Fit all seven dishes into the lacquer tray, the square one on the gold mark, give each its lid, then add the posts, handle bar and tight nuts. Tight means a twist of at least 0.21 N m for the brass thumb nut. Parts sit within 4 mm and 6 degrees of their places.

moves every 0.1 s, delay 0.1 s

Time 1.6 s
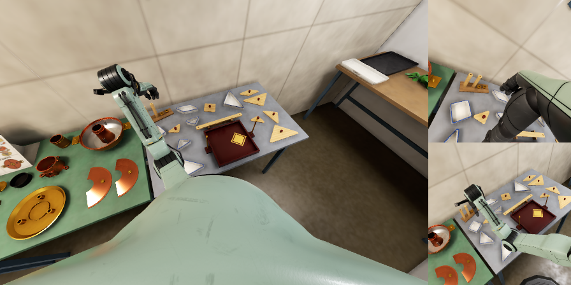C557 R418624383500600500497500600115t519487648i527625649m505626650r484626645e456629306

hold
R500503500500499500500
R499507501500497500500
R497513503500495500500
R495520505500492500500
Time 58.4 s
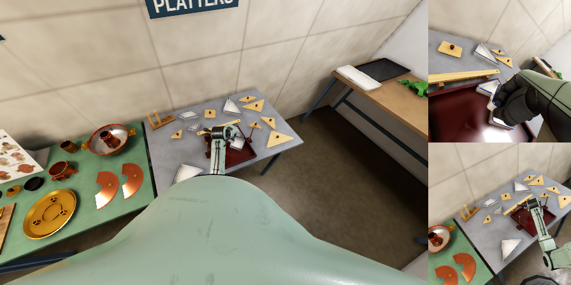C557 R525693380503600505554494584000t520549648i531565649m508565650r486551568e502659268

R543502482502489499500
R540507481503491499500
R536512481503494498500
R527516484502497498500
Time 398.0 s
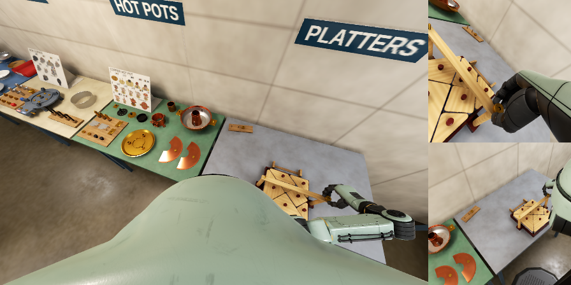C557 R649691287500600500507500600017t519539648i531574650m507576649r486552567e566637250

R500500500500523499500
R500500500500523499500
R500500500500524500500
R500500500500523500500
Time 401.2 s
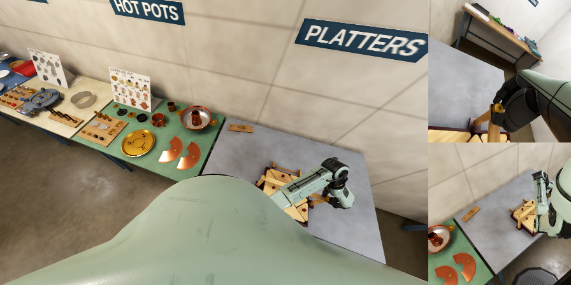C557 R646692287500600500572500431017t519539648i531575650m508576649r486552567e545648268

R499500499499524500500t502521493i498488496m500491496
R499500500499525501500t503522492m499490496
R499500500500525501500
R499500499500524501500
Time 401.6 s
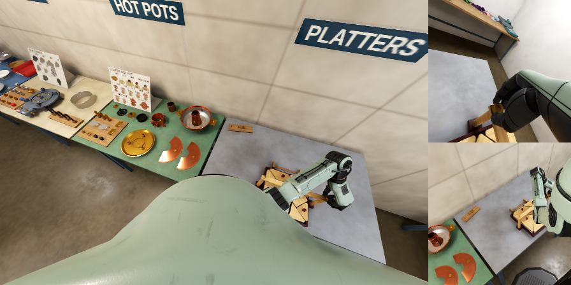C557 R646692287500600500541500409017t519539648i531575650m508576649r486552567e554641274

R499500499500524501500
R499500500500525501500
R499500500500525501500
R499500500501521501500
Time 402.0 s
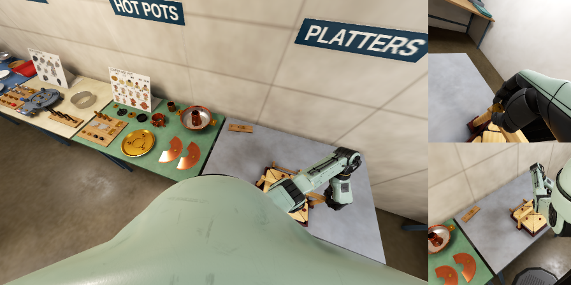C557 R646692288500600499505499400017t519539648i531575650m507576649r486552567e564631279

R499500500501516500500
R499500500500510500500
hold
R499500500
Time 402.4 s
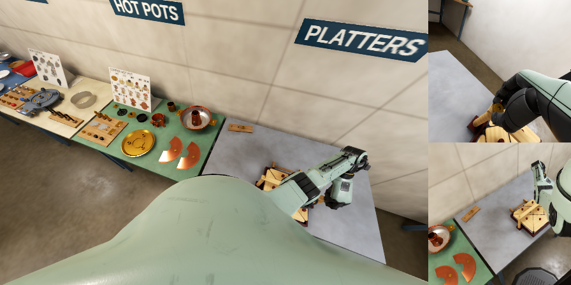C557 R646692289500600499484499401017t519539648i531575650m507576649r486552567e572622282

hold
Ri497487495
Rt502516495i498490497m501493497
Rt502512496i498492497m501495498
Rt501510498i499494498m501497499
Rt501508498i499495498m500498499
Rt501507499i499495499
Rt501506499i499496499m500499500
Rt501505499
Rt500502499i499498499
Rt500500499i500500499m500500499
Ri500501500
Rt500499500m500501500
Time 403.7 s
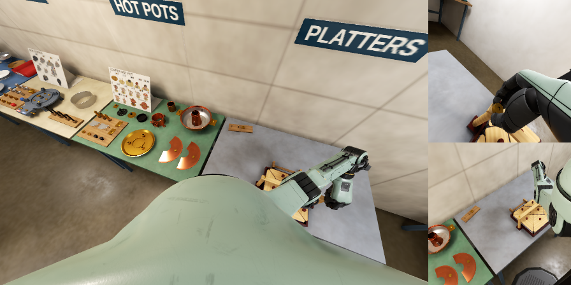C557 R646692289500600499484499401021t520537648i531576649m508577649r486552567e572621282

Ri500501500m500502500
Rt500498500i500501500m500502500
Rt500494500i500505500m500506500r500499501
Ri499506500r500498506
Ri499504500m500503500
Rm500500501r501499507
